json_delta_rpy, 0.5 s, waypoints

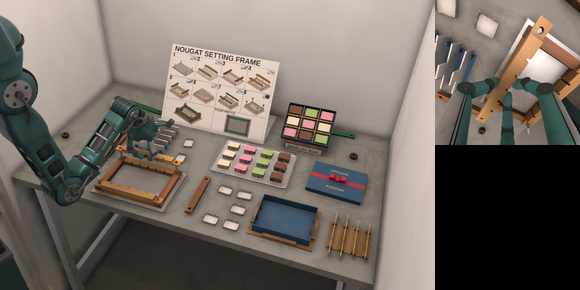R 447 43 81, 4 2 -100, -92 -38 -5, 23, tips 0 -24 153, 15 9 150, -15 8 151. Base. Camera -198 -873 1012, 57 53 -63, 68 -74 0

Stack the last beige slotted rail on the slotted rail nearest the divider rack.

{"arm": {"position": {"x": -0.3, "y": 0.1, "z": -5.2}, "grip": 0.05, "thumb": {"thumb_x": 0.0, "thumb_y": 18.8, "thumb_z": -8.7}, "index": {"index_x": -2.2, "index_y": -9.1, "index_z": -2.8}, "middle": {"middle_x": 4.0, "middle_y": -10.0, "middle_z": -3.9}}, "base": {"forward": -0.3, "left": 0.0, "turn_left": 0.0}}
